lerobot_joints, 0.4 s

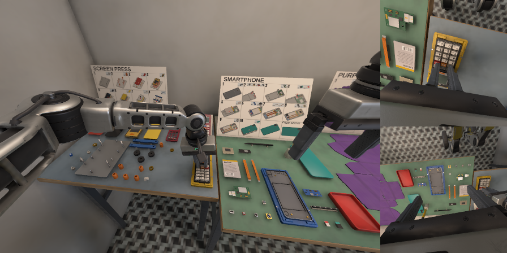R joints 104 73 -70 129 -64 113 -118, 289 -277 250, 0 0 -100, 0 100 0, 110. L joints 90 9 -102 86 95 -69 68, 424 -56 39, -3 -17 -99, 14 98 -17, 19. Torso joints 404. Base. Camera 127 -3 441, 80 -3 -60, -3 -100 0
{"right_j1.pos": 103.7, "right_j2.pos": 72.9, "right_j3.pos": -69.5, "right_j4.pos": 129.1, "right_j5.pos": -64.1, "right_j6.pos": 112.6, "right_j7.pos": -117.8, "right_grip.pos": 100, "left_j1.pos": 90.0, "left_j2.pos": 8.9, "left_j3.pos": -101.9, "left_j4.pos": 86.2, "left_j5.pos": 94.7, "left_j6.pos": -69.1, "left_j7.pos": 67.8, "left_grip.pos": 18, "t1.pos": 404.2, "forward.pos": 0.0, "left.pos": 0.0, "turn_left.pos": 0.0}

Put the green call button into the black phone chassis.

{"right_j1.pos": 103.7, "right_j2.pos": 72.8, "right_j3.pos": -69.6, "right_j4.pos": 129.1, "right_j5.pos": -64.1, "right_j6.pos": 112.6, "right_j7.pos": -117.7, "right_grip.pos": 100, "left_j1.pos": 92.6, "left_j2.pos": 10.5, "left_j3.pos": -103.4, "left_j4.pos": 85.1, "left_j5.pos": 89.9, "left_j6.pos": -69.4, "left_j7.pos": 60.4, "left_grip.pos": 18, "t1.pos": 404.4, "forward.pos": 0.0, "left.pos": 0.0, "turn_left.pos": 0.0}
